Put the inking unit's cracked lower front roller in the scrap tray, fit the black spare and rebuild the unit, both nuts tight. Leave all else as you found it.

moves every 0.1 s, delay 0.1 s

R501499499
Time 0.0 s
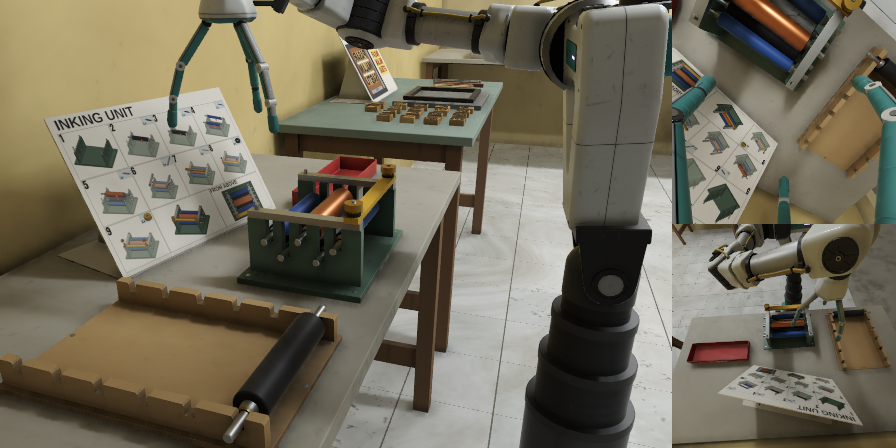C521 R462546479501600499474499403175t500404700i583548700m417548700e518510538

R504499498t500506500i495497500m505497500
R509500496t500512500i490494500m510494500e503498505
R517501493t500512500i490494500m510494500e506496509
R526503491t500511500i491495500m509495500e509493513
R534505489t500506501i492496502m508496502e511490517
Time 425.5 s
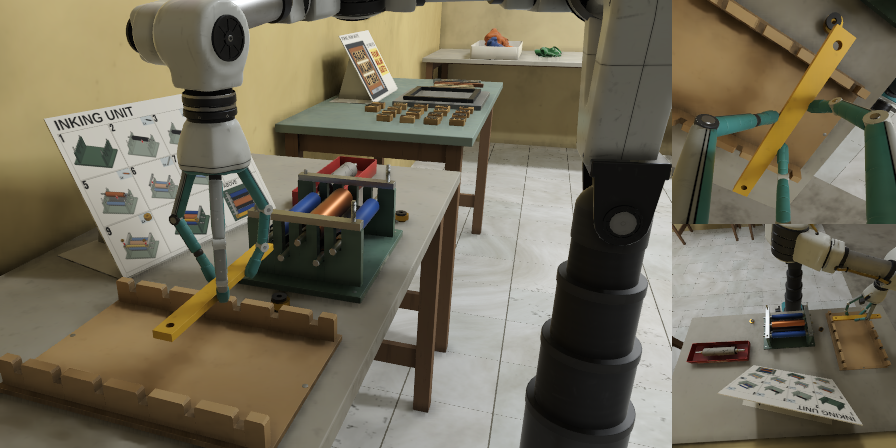C521 R467581413500600501595500468046t500487698i533518700m466518700e510493492

R517467520
R520474526
R523483532500500499500
R524490536
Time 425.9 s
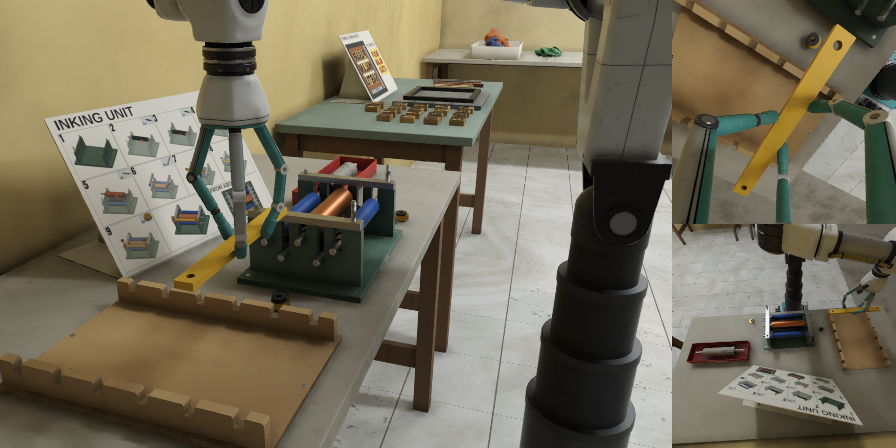C521 R473571421500600501595501469046t500487698i532518700m466518700e511487504

R525494538e509492542
R525495539e511492542
R525495539
R524495538
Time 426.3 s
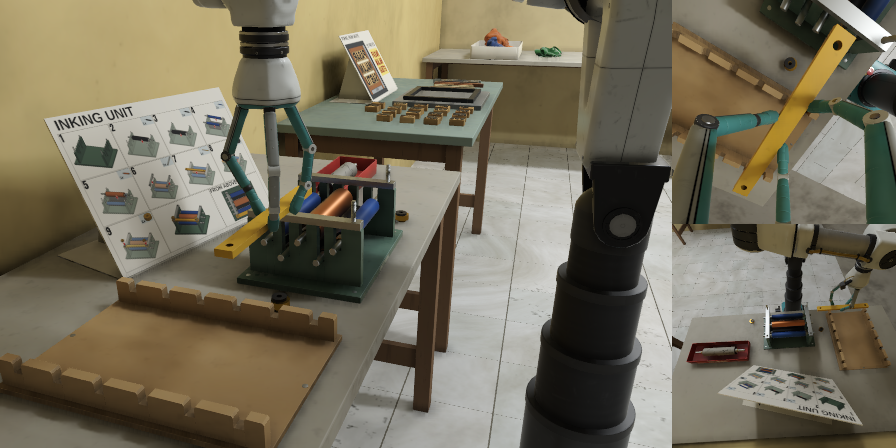C521 R482569435500600500595500469046t500487698i532518700m467518700e515484519

R524494538
R524493538
R524493538
R525495538
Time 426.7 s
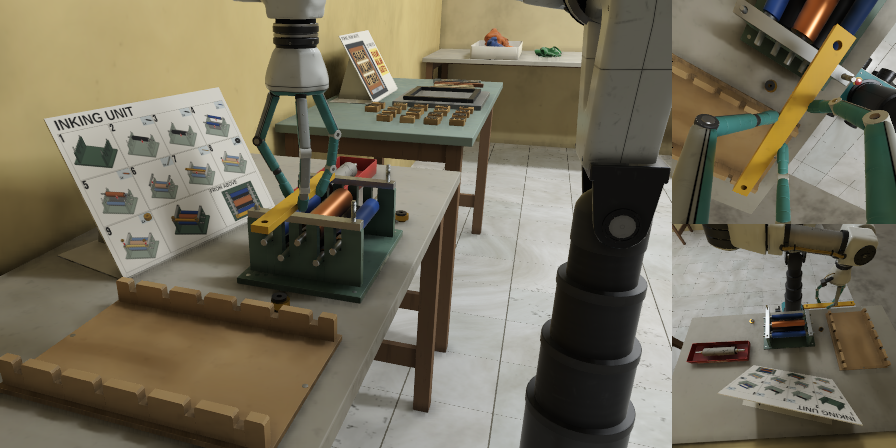C521 R491567450500600500595500469046t500487698i532518700m467517700e522482534

R524497538
R524498537
R526499536
R528500536e529500536
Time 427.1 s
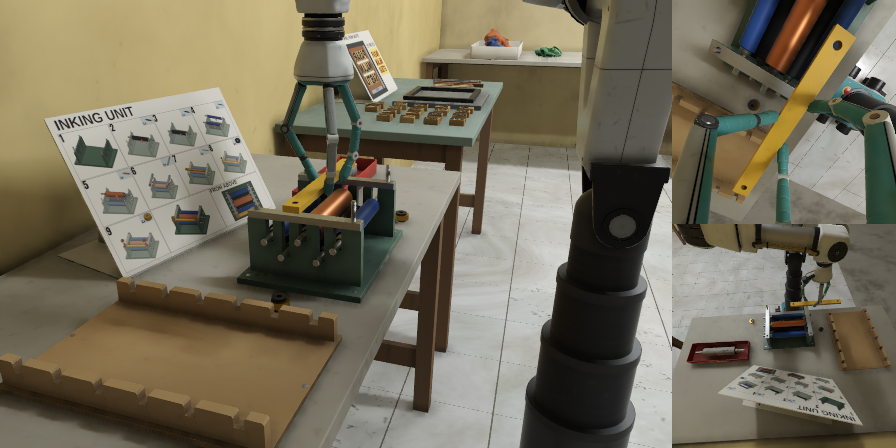C521 R500566464500600500595500469046t500487698i532518700m467517700e531482548

R528500536e532499537
R527500535e533501535
R525501533e533501532
R523502530
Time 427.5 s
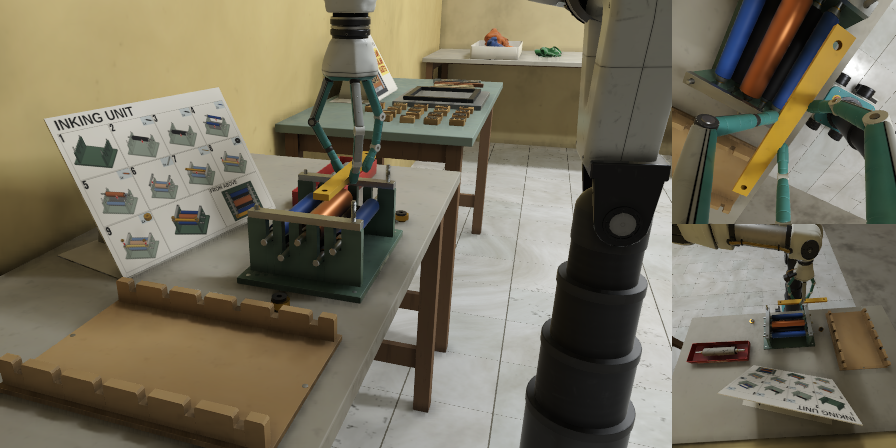C521 R511567479500600500595500469046t500487698i532518700m467517700e543482560

R520503527
R517505522
R512507517
R509508511
